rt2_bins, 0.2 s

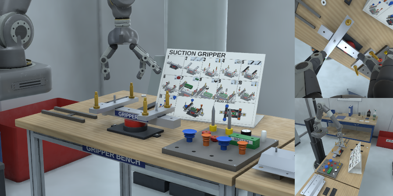R 524 12 212, 0 -4 -100, 70 -72 3, 98, tips 0 -67 176, 30 125 157, 0 54 178, -30 125 157. Base. Camera -641 -1367 555, 66 71 -24, 73 -68 -1

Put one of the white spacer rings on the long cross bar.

0 140 168 124 131 128 178 122 128 132 128 128 128 128 128 122 122 128 128 128 128 128 128
